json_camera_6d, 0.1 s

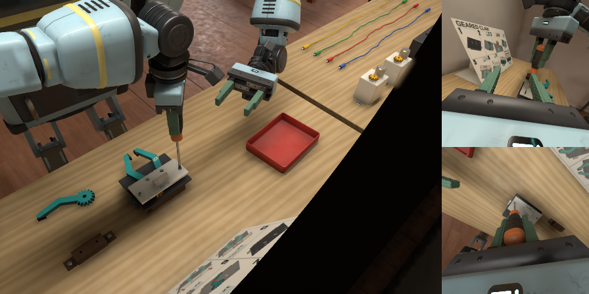R -95 -49 702, -2 68 73, 1 73 -68, 29. L 28 -94 754, -48 64 -60, -88 -36 31, 60. Base. Camera 688, 2 -68 -74
{"right": {"position": [-0.095, -0.049, 0.702], "rotation": [1.000, 0.007, 0.027, 0.013, 0.734, -0.679], "gripper": 0.029}, "left": {"position": [0.028, -0.094, 0.754], "rotation": [0.012, -0.677, -0.736, -0.879, -0.359, 0.315], "gripper": 0.060}, "base": [0.000, 0.000, 0.000]}

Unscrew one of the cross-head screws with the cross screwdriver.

{"right": {"position": [-0.094, -0.049, 0.703], "rotation": [0.949, -0.221, 0.223, 0.313, 0.701, -0.640], "gripper": 0.000}, "left": {"position": [0.028, -0.094, 0.754], "rotation": [0.013, -0.677, -0.736, -0.879, -0.359, 0.315], "gripper": 0.060}, "base": [0.000, 0.000, 0.000]}
